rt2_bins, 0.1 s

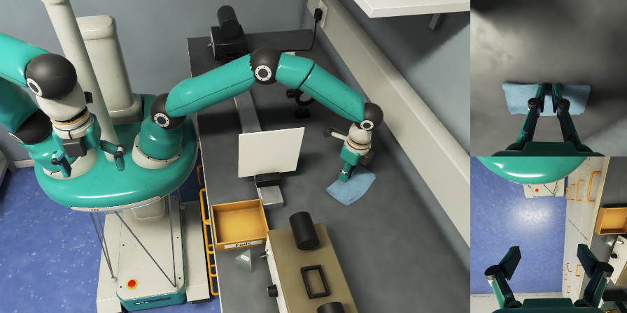R 367 51 269, 0 0 -100, 0 100 0, 96. L 273 704 17, 0 0 -100, -57 82 0, 12. Camera 872 263 823, -66 11 -74, 16 99 1

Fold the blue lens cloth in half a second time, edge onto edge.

0 128 128 128 128 128 128 0 130 130 133 128 128 128 193
